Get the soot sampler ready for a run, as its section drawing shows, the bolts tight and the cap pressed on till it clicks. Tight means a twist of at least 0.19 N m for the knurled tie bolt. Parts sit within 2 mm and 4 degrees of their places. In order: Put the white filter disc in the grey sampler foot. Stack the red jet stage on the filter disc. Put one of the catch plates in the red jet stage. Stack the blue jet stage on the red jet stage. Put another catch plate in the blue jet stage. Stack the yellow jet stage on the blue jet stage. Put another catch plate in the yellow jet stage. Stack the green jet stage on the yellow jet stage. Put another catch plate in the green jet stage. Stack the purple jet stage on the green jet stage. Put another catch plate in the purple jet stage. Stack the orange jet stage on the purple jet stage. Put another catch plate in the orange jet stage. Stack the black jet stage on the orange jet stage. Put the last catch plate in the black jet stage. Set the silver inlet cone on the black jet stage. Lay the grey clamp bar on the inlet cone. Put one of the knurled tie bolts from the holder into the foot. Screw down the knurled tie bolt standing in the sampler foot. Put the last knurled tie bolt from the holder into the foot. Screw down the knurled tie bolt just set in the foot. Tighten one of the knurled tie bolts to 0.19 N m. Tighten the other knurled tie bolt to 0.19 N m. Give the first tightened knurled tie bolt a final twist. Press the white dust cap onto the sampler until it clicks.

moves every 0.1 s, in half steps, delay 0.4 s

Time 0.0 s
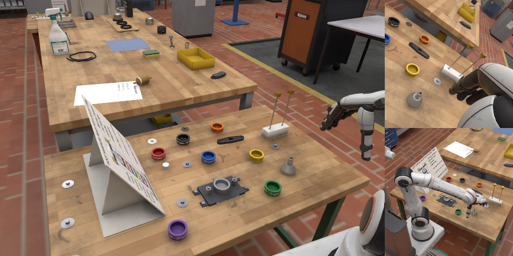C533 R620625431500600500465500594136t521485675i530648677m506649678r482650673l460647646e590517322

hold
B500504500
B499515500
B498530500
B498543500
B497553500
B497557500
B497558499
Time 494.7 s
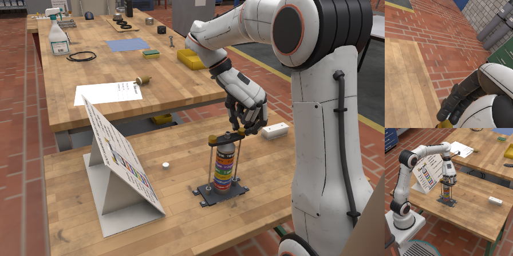C533 R541618438500600501592500461013t521548676i534579677m509587678r486561579l469560572e543524350

R503498494497540499500
R503498494497540499500
R503498494498538501500
R503498494498540501500
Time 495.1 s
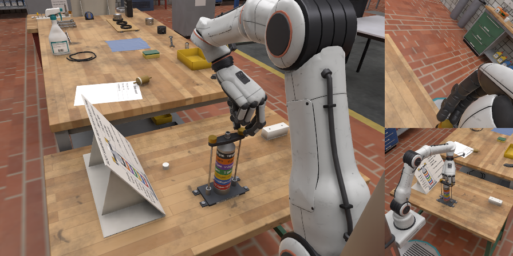C533 R542618438500600501577501436013t520548676i534579677m509587678r486561579l469560572e542527357

R502498495498540501500
R502498495498540501500
R502498495498538501500
R502498495498538501500
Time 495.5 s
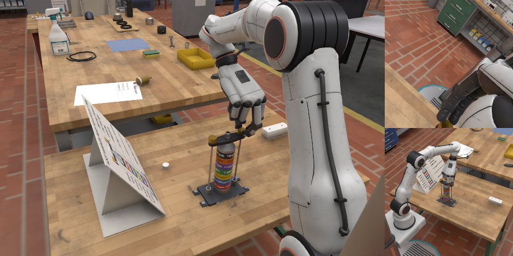C533 R542618438500600501555501417013t520548676i534579677m509587678r486561579l469560572e543530363

R500498496499540503500t502523493i498494498m500487495
R499498494499540503500
R499498494498538501500
R500498496500538500500
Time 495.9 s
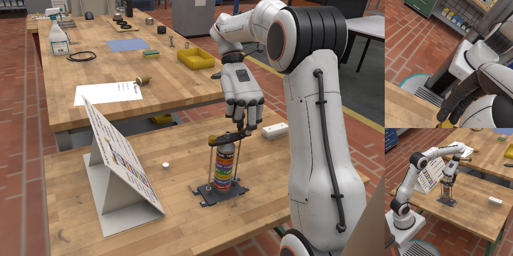C533 R543618438500600500529500404013t519549676i534578677m509588678r486561579l469560572e546532367

R500498496501534502500
R500500496499526503500
R498500496499514503500t503523492m499486494
hold
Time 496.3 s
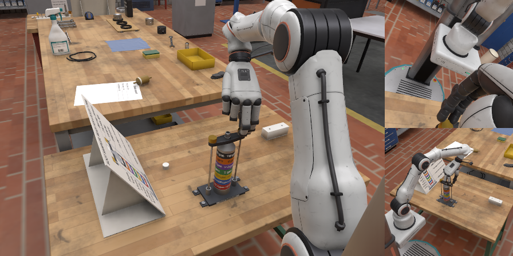C533 R544618437500600500499500400013t519549676i533579677m509588678r486561579l469560572e549533369

hold
R499498498500500500500t502515495i499495498m500491496
Rt500503499i500499499m500498499
Rt500499500i500501500m500501500
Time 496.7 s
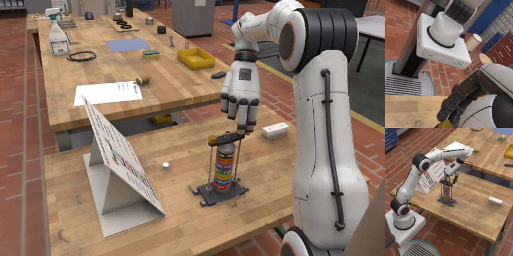C533 R544618437500600500483500401013t520549676i533579677m509588678r486561579l469560572e551533369

Rt500498500i500501500m500501500
Rt500498500i500502500m500502500
Rt500498500i500502500m500502500
Rt500493500i500510500m500506500r500499502l500499502
Rt501494500i500513501r500495505l501496504
Ri500510501m500502500r500497508l500498506
Ri500504500m500498499r500499505l502497506
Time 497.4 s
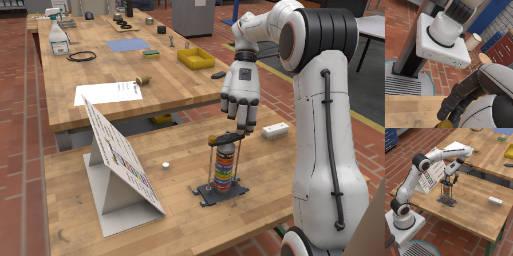C533 R544618437500600500483500401018t520546676i534581677m509590678r486561579l469560572e551533369

Rr500500504l501499508
Ri500499500m500499500r500500503
Rr500500503
Rr500500503l500500502
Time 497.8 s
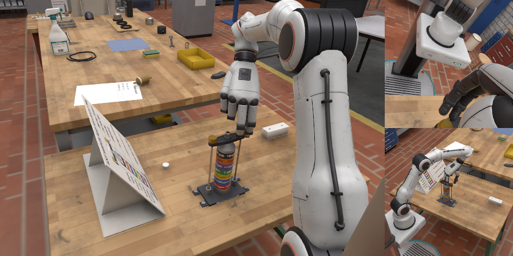C533 R544618437500600500483500401033t521540676i534593678m509595678r486557584l469556576e551533369

Rr500500503
R501498497500498500500r500500503
R501498497500490500500r500500503
R499496498500480500500
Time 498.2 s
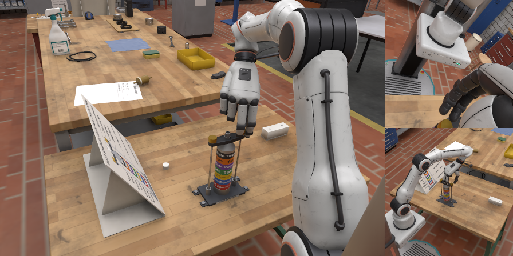C533 R544618437500600500483500401032t521540676i534593678m509593678r486557590l470555584e551533369

R499496498500472500500
R499494498500464500500
R502494499500460500500
R502492499500462500500
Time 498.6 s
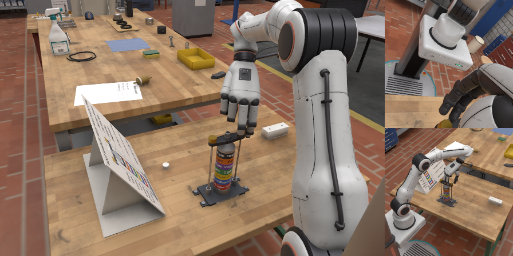C533 R544618437500600500488500401032t521540676i534593678m509593678r486557594l470555585e551533369

R500494500499462498500
R499494498501462497500
R499494498501462497500
R501492497500462500500
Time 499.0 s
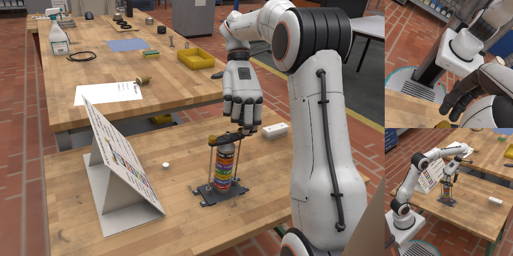C533 R543617437499600500515500401032t521540676i534593678m509593678r486557594l470555585e548533368

R500494500500462500500
R499496498499462498500
R499498498499462498500
R501498497502462499500
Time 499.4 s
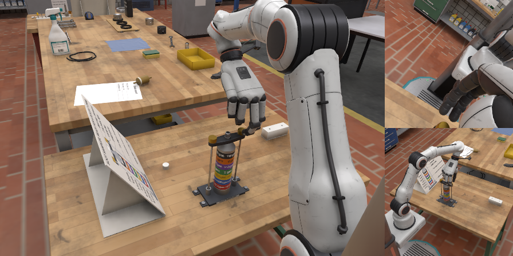C533 R543616438499600500543500410032t521540676i534593678m509593678r486557594l470555585e545531365

R501498497502462499500
R499496498500462500500
R499498498500462500500
R501498497502462499500
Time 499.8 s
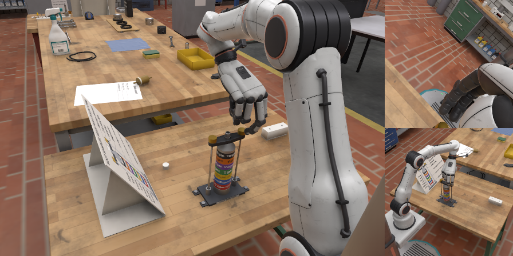C533 R542615438499600499568500426032t521540676i534593678m509593678r486557594l470555585e543529361

R501498497502462499500
R499496498500462500500
R499498498500462500500
R501498497502462499500
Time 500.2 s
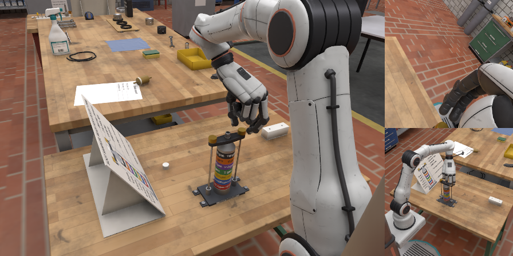C533 R541615438499600499586500449032t521540676i534593678m509593678r486557594l470555585e543526355

R501498497502462499500
R501496497500462500500
R499496498500462500500
R499498498503462501500
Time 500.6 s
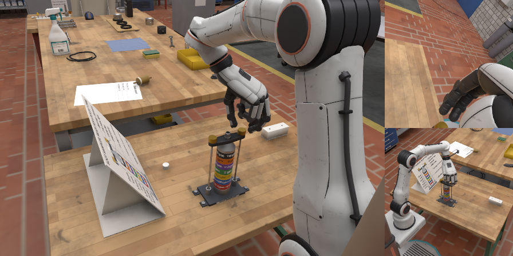C533 R541615438500600499597500476032t521540676i534593678m509593678r486557594l470555585e543523348

R501498497503462501500
R503498496500462500500
R501498497500462500500
R501498497503462501500
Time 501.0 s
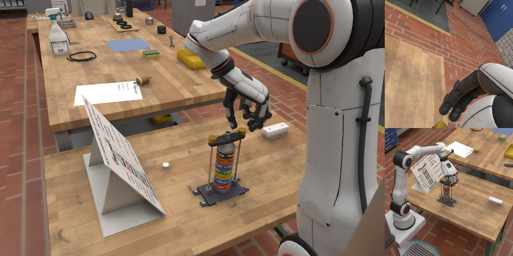C533 R540615437500600499600500505032t521540676i534593678m509593678r486557594l470555585e546520340

R501498497503462501500
R501498497501462502500
R502498499500462500500
R502496499502464499500
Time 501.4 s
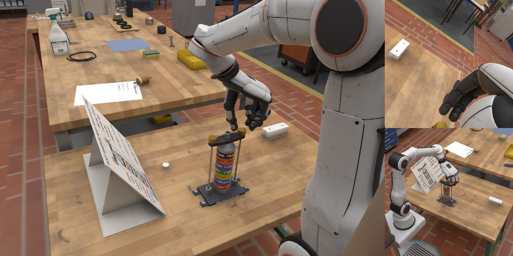C533 R540615437500600499594500534032t521540676i534593678m509593678r486557594l470555585e549517332

R501496497503462501500
R501498497501462502500
R502498499501462502500
R502498499501462502500
